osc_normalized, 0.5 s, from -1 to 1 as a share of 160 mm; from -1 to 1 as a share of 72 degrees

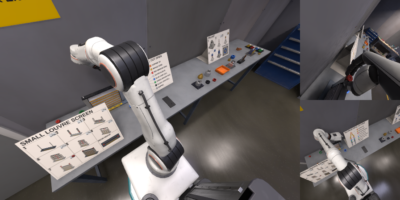R 645 -18 232, 0 0 -100, 1 -100 0, 23, tips 22 45 176, 34 83 177, 10 96 179, -14 61 80, -31 59 72. Base. Head -34 52. Camera 5 115 778, 51 -34 -79, -56 -83 0

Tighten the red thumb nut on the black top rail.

[0.000, 0.000, 0.000, 0.000, 0.000, 0.000, 0.50, 0.000, 0.000, 0.000, -0.001, 0.016, 0.001, -0.006, -0.037, -0.006, 0.001, -0.020, 0.079, 0.009, -0.023, 0.051, 0.000, 0.000, 0.000, 0.000, 0.000]
